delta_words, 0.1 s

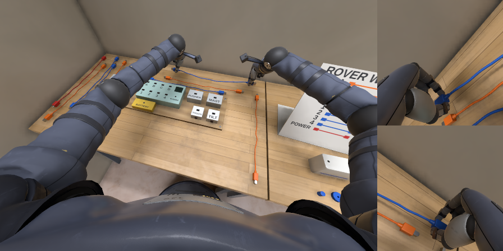R 318 470 544, 0 100 1, 26 -1 96, 3, tips 16 34 124, 17 59 126, 7 45 63, -10 42 56, -22 41 51. L -64 471 650, -30 95 9, -28 0 -96, 4, tips 15 -33 124, 16 -60 126, 7 -45 63, -10 -41 57, -22 -41 51. Base. Camera 1299, 0 86 51, 100 0 0

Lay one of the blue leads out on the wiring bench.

R left 31 up 30 near 31 tipaway 0 close 3t502516495i502484494m500499500r500500500l501500500 L left 28 up 30 near 31 tipaway 0 close 4t501488496i502512496m500500500r499499499l500500500
